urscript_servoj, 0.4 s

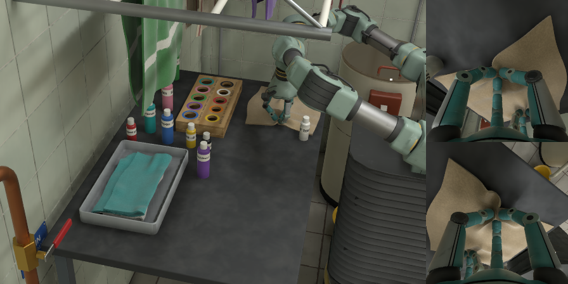R joints 103 38 -88 99 -120 121 20, 499 -191 14, 1 0 -100, -100 -1 -1, 10, tips 0 -15 144, 10 6 143, -10 5 143. L joints 114 5 -105 81 -95 98 42, 499 -36 13, 1 0 -100, 100 1 1, 7, tips 0 13 143, 10 -4 143, -10 -4 143. Torso joints 54. Base. Camera 341 1556 1027, 19 -80 -57, -97 -25 3
servoj([1.7929, 0.6673, -1.5328, 1.7272, -2.1016, 2.1126, 0.3446]) # right
rq_move(237) # right
set_thumb([0.000, -0.015, 0.144]) # right
set_index([0.010, 0.006, 0.143]) # right
set_middle([-0.010, 0.005, 0.143]) # right
servoj([1.9853, 0.0833, -1.8352, 1.4145, -1.6577, 1.7090, 0.7367]) # left
rq_move(242) # left
set_thumb([0.000, 0.013, 0.143]) # left
set_index([0.010, -0.004, 0.143]) # left
set_middle([-0.010, -0.004, 0.143]) # left
set_torso([0.054])
set_base([0.000, 0.000, 0.0000])

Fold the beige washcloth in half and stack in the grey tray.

servoj([1.7869, 0.6685, -1.5371, 1.7243, -2.0986, 2.1122, 0.3399]) # right
rq_move(220) # right
set_thumb([0.000, 0.011, 0.128]) # right
set_index([-0.018, -0.010, 0.120]) # right
set_middle([0.018, -0.011, 0.120]) # right
servoj([1.9801, 0.0846, -1.8374, 1.4177, -1.6551, 1.7092, 0.7357]) # left
rq_move(215) # left
set_thumb([0.000, -0.012, 0.129]) # left
set_index([-0.020, 0.011, 0.119]) # left
set_middle([0.020, 0.012, 0.119]) # left
set_base([0.000, 0.000, 0.0002])
